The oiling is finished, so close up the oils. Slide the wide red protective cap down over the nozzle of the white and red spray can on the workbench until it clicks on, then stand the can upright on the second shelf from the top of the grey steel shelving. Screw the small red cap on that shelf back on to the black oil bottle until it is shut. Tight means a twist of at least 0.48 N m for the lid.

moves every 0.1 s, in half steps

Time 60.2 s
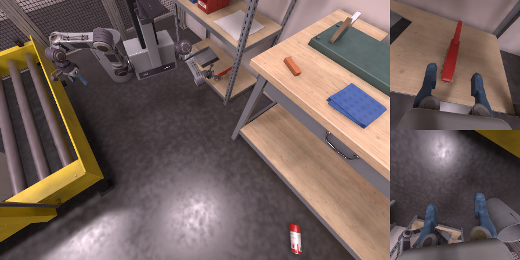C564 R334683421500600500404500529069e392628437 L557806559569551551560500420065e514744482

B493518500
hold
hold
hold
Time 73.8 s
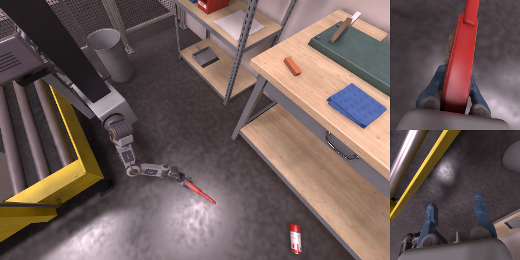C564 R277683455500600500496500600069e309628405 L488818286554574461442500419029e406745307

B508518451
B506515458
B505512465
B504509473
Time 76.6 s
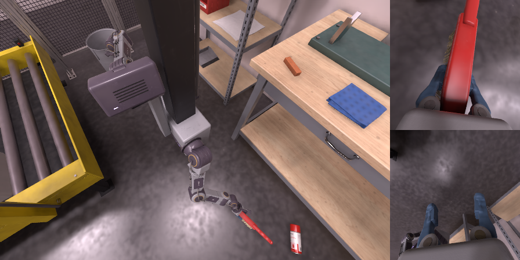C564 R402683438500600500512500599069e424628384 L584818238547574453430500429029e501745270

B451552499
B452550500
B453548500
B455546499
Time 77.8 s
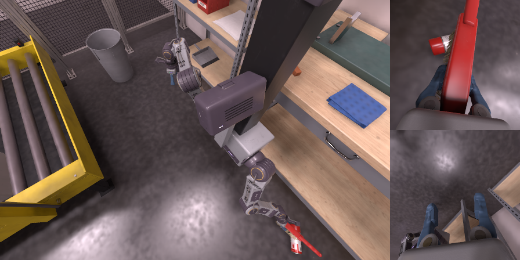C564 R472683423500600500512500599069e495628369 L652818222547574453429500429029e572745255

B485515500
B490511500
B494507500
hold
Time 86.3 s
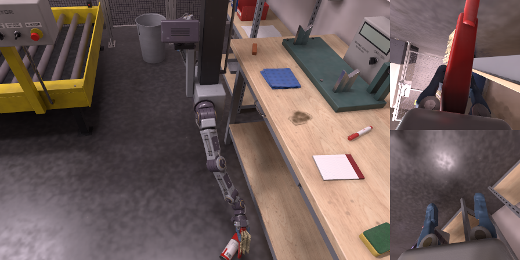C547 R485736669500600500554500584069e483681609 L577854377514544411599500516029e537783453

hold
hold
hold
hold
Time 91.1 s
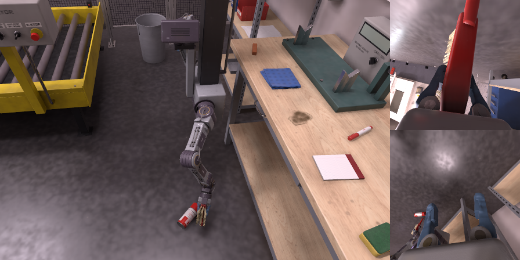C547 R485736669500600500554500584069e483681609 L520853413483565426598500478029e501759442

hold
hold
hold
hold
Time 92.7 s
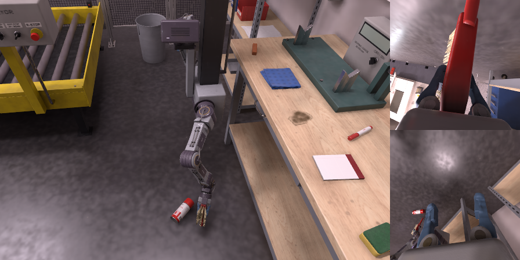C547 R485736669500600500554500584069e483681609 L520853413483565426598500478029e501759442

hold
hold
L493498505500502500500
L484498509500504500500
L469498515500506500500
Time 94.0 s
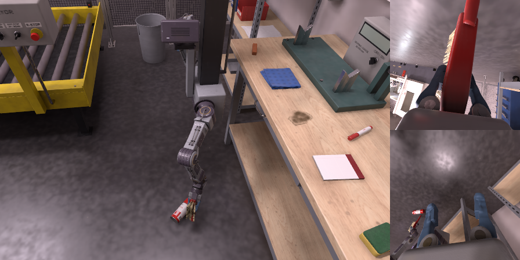C547 R485736669500600500554500584069e483681609 L504853421476565428595500469029e497757443

L452498528502508500500
L452498528502508500500
L454500529500508500500
L454500529502508500500
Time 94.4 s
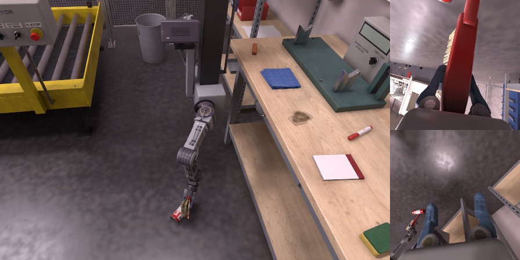C547 R485736669500600500554500584069e483681609 L496853426473566430593500464029e497756443

L456498529502510500500
L456498529502512500500
L456498531502512500500
L456500531500512500500
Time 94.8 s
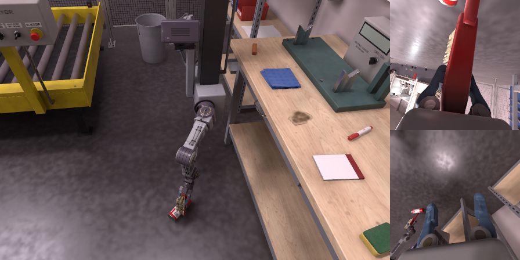C547 R485736669500600500554500584069e483681609 L489853430469566432591500459029e495755444

L456500533500514500500
L458500533502514500500
L456500533502514500500
L455500535502514500500
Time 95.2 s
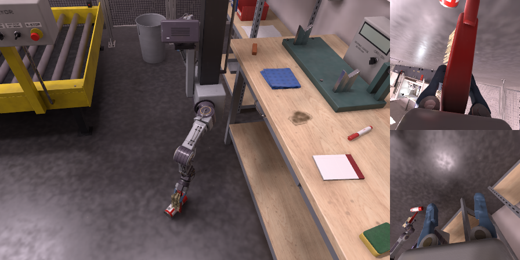C547 R485736669500600500554500584069e483681609 L482853436464567435588500452029e492756445

L455502535500514498500
L455500535500514498500
L456500533502514500500
L456498533502514500500
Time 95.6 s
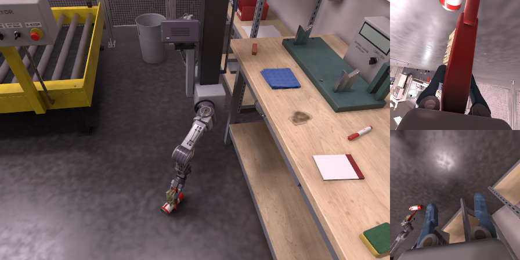C547 R485736669500600500554500584069e483681609 L474853441459567438584500445029e490757447

L456498533502514500500
L458498533502514500500
L458500533500514500500
L458498533500514500500
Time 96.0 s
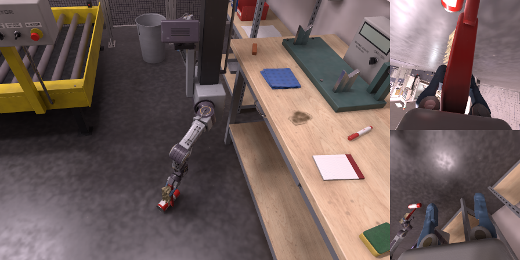C547 R485736669500600500554500584069e483681609 L467853447454567442579500439029e487757449

L458498533500514498500
L458498533502514498500
L456500533502514500500e490504508
L456500533502514500500
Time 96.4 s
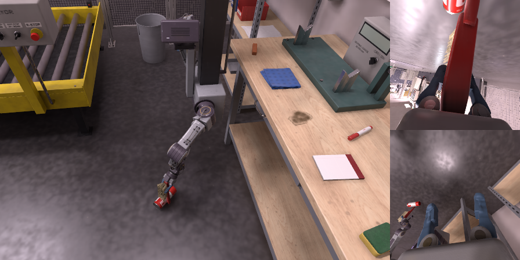C547 R485736669500600500554500584069e483681609 L460853452450568446574500432029e484758451

L457498535502512500500
L457498535500514500500
L456498533500514500500
L456498533500514500500
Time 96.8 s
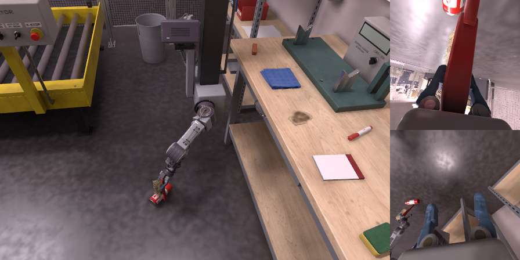C547 R485736669500600500554500584069e483681609 L453853458446568450568500427029e482759453

L456498531502514498500
L458498531502514498500
L458498531500512498500
L462498532500512500500
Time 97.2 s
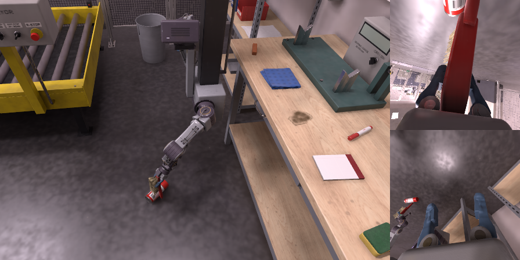C547 R485736669500600500554500584069e483681609 L445853463443569455562500422029e479759456

L467500529500510500500
L473500524502510500500
L481500517
L488498508500504500500
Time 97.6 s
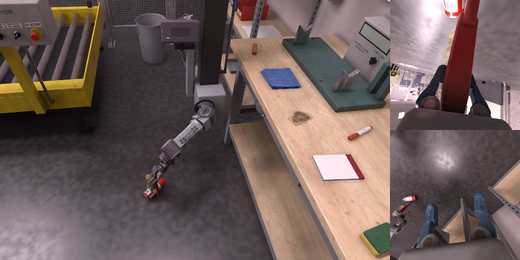C547 R485736669500600500554500584069e483681609 L440853467440569458558501419029e477759458

hold
hold
hold
hold
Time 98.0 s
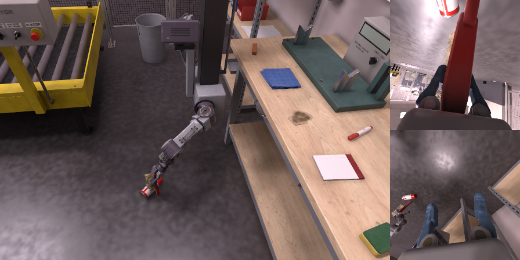C547 R485736669500600500554500584069e483681609 L440853468440568458557500418029e476759458

hold
hold
hold
hold
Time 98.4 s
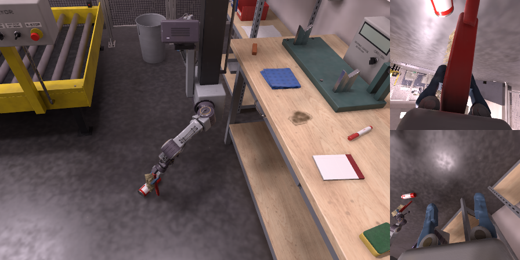C547 R485736669500600500554500584069e483681609 L440853468440568458557500418029e476759458

hold
hold
hold
hold
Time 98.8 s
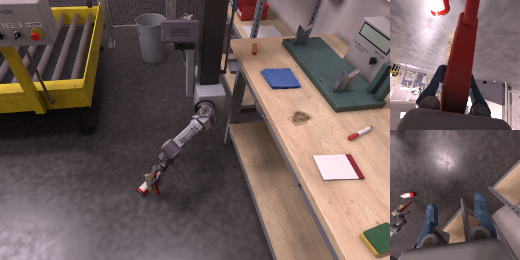C547 R485736669500600500554500584069e483681609 L440853468440568458557500418029e477759458

hold
hold
hold
hold
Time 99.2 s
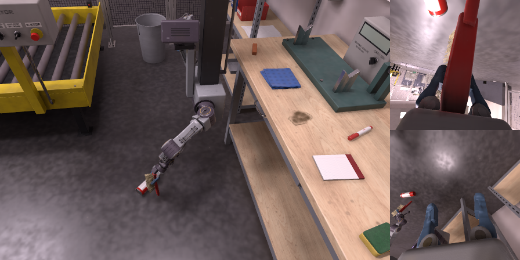C547 R485736669500600500554500584069e483681609 L440853468440568458557500418029e477759458

hold
hold
hold
L499488496498500502500
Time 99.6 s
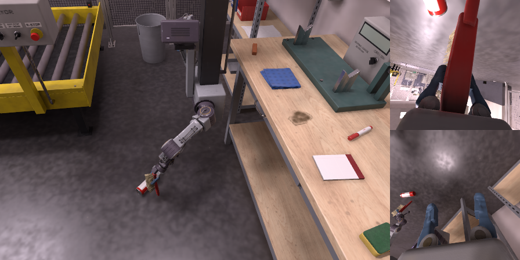C547 R485736669500600500554500584069e483681609 L440853468440568458557500418029e477759458

L495476491497498504500
L491460484495496507500
L485448479492494511500
L484440475490494512500
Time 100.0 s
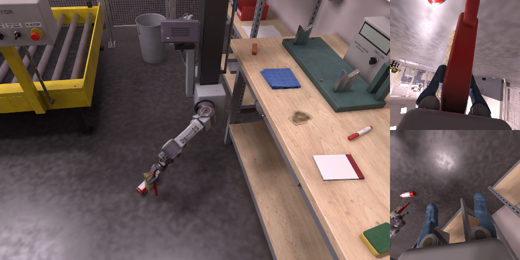C547 R485736669500600500554500584069e483681609 L438846465438564455559500419029e478756456

L486438475489494514500
L488442478489494514500
L489448480492494513500
L491458484494494509500
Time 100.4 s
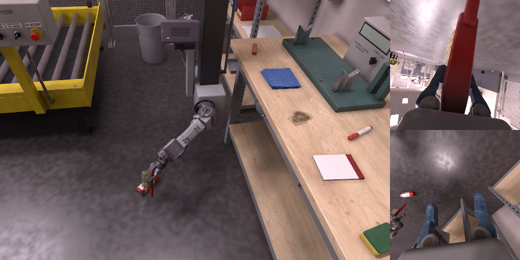C547 R485736669500600500554500584069e483681609 L436837462435557449562500421029e480752453

L490468486495496507500
hold
hold
hold
L500498500
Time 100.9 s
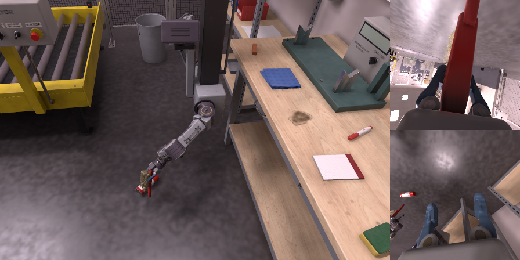C547 R485736669500600500554500584069e483681609 L435834460435555447563500422029e482751451

hold
hold
B500500501
B501498505
B503497511
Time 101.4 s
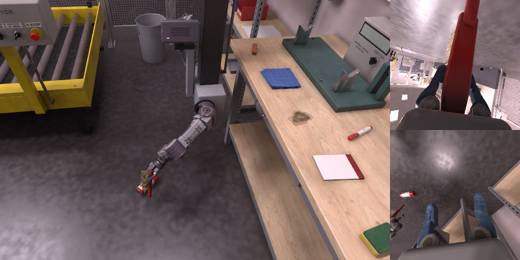C547 R483736669500600500553500585069e483681609 L436834460435555447564500423029e482751451

B504495517
B505494522
B506492527
B507490533
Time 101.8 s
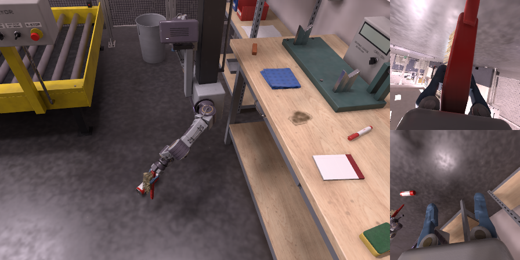C547 R473736668500600500547500588069e477681609 L441834456439555442569500427029e486751451

B508489538
B510488543
B511486548
B512485553
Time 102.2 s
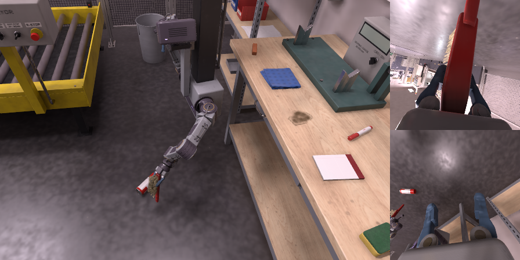C547 R453736665500600500535500594069e466681607 L450834451448555435578500437029e496751452

B513484557
B514483561
B515481565
B516481569
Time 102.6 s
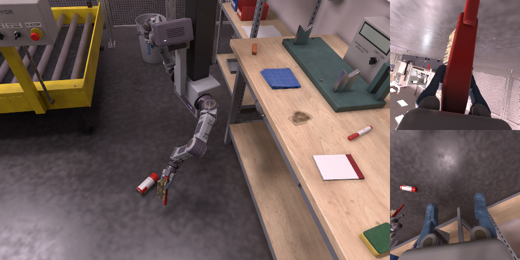C547 R427736656500600500516500599069e451681601 L464834445461555426588500453029e508751454

B517480572
B518479575
B519478578
B519478580
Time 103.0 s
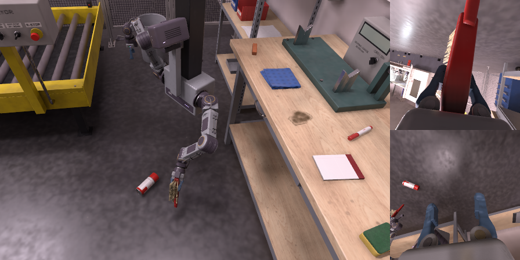C547 R398736639501600500493500600069e434681591 L482834442479555419597500475029e523751461

B519477582
B520477584
B520476585
B520476586
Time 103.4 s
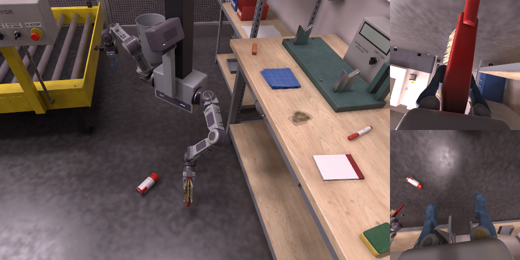C547 R371736612501600500468500595069e419681576 L503834443500555416600500500029e537751472

B521476586
B521476586
B521476586
B520477586
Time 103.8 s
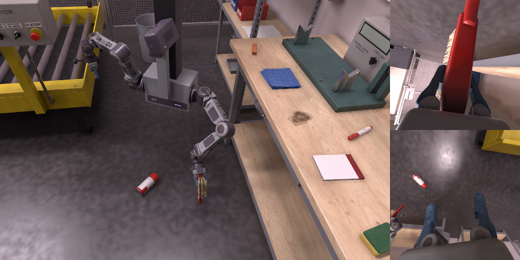C547 R352736579500600500445500583069e407681556 L522834449521555419597500526029e548751486

B520477585
B520477583
B519477582
B519478580
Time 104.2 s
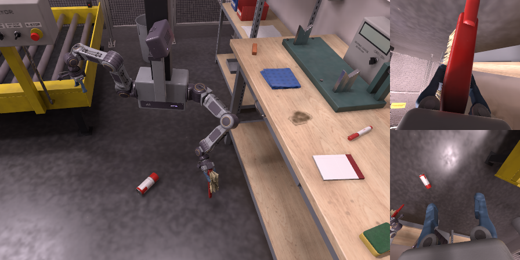C547 R342736544500600500426500567069e401681535 L539834460541555427587500549029e555751502

B518479577
B517479574
B517480571
B516481568
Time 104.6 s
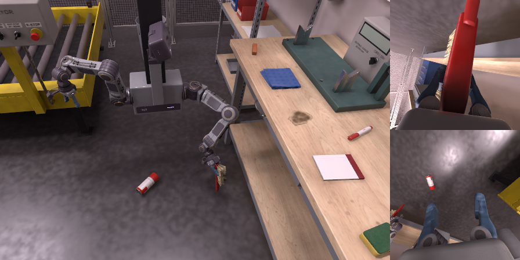C547 R341736511500600500413500549069e400681515 L551834474556555438574500567029e558751518

B515482564
B514483560
B513484556
B511485551
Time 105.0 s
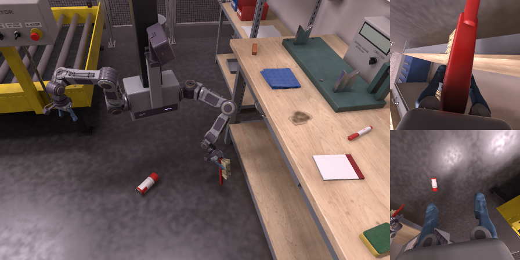C547 R345736485500600500406500533069e403681499 L559834485566555449561500579029e557751531

B510487546
B510488542
B509490537
B507491532
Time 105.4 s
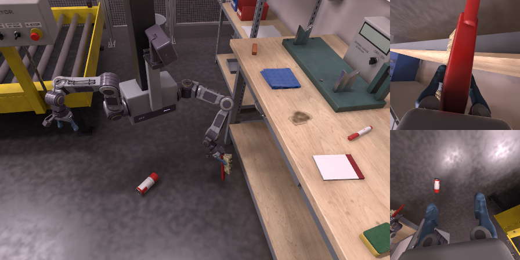C547 R350736468500600500402500521069e406681489 L563834494572555457551500586029e556751540

B505493526
B504494520
B503495515
B502497509
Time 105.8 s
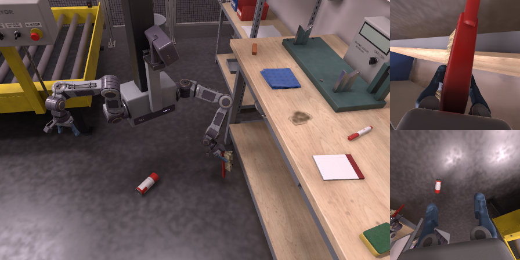C547 R353736461500600500401500516069e409681483 L564834499574555461546500589029e554751545

hold
hold
hold
hold
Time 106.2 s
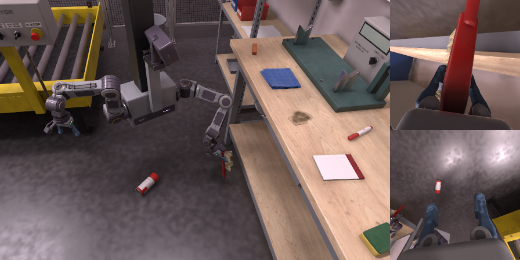C547 R354736461500600500401500516069e409681483 L564834499574555461546500589029e554751545

hold
hold
hold
hold
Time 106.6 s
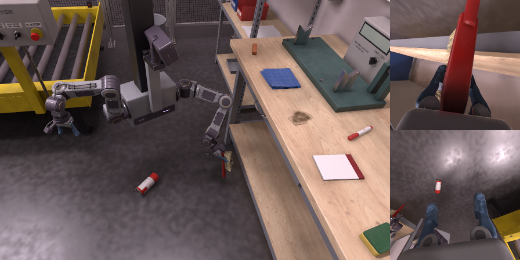C547 R354736460500600500401500516069e409681483 L564834499574555461546500589029e554751545

hold
R501504496502498500500
R504514490504494499500
R510532479509486497500
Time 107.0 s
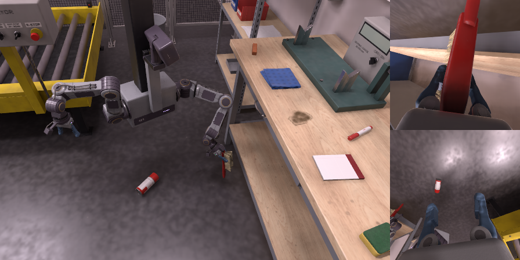C547 R354737460500600502401500514069e409681482 L564834499574555461546500589029e554751545

R517552471513476494500e500514467
R523576463519468493500e500520455
R531600461524460490500
R538624466529454487500e500536431
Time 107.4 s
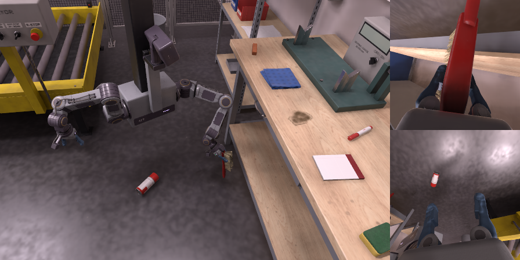C547 R358751454504599514400504495069e409684475 L564834499574555461546500589029e554751545

R547644478534446482500e499546423
R552662493536440480500e500558419
R555676510538434478500e503572413
R553684520536428480500e509586414
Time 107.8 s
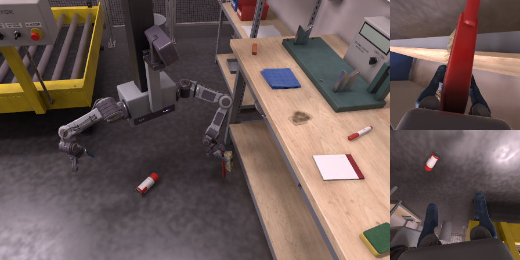C547 R366778452506593537409520464069e409694461 L564834499574555461546500589029e554751545

R543692510526418488500e520600418
R530700489515404497500e533614427
R530710479505392497500e542628436
R541718485499386492500e544638449
